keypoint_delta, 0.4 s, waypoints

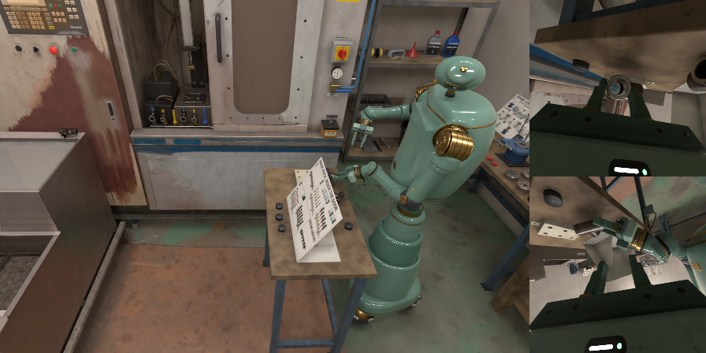R 544 928 1531, -38 54 -75, 89 0 -46, 39. L 437 1078 1429, -74 55 38, -46 0 -89, 37. Base. Camera 1991, 2 61 80, 100 -3 0

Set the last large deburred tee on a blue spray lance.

R500500500 L499471488522509529487507465 B500500500
